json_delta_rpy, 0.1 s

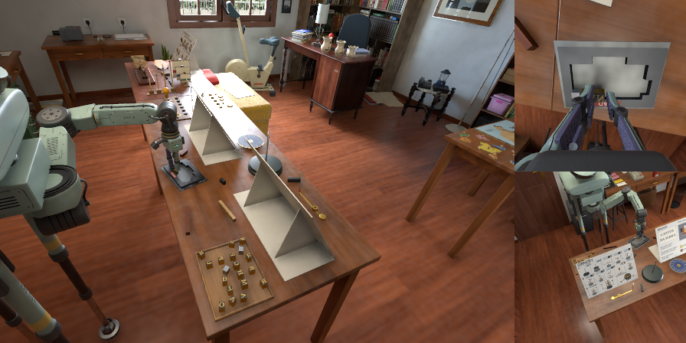R 574 300 48, 0 -1 -100, 25 -97 1, 21. Base. Camera 457 -680 746, 37 71 -60, 90 -42 6

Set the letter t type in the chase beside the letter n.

{"arm": {"position": {"x": 0.0, "y": 0.0, "z": 3.9}, "grip": 0.25}}
